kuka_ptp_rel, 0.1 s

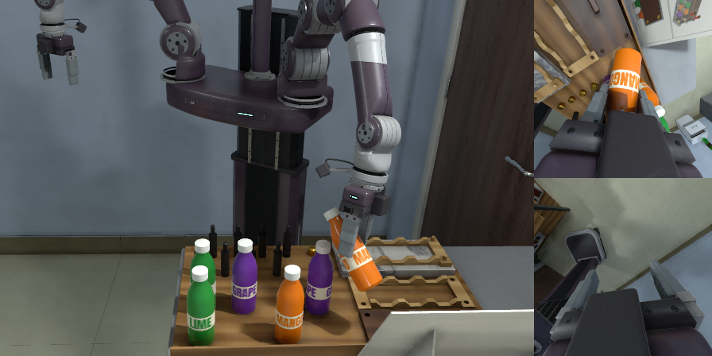R joints 65 20 4 114 0 41 -65, 214 -512 317, 0 0 -100, 0 -100 0, 94. L joints 42 37 25 85 24 26 19, 434 469 192, 24 -3 -97, 96 -14 24, 52. Torso joints 880. Base. Camera 1273 692 752, -80 -40 -44, -46 89 4

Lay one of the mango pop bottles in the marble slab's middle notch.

R: PTP_REL {A1 0.05, A2 -0.06, A3 0.00, A4 0.06, A5 0.02, A6 -0.02, A7 -0.06}
L: PTP_REL {A1 0.89, A2 -3.55, A3 2.94, A4 4.58, A5 -3.24, A6 -6.63, A7 -3.59}
L: GRIP(41.8)
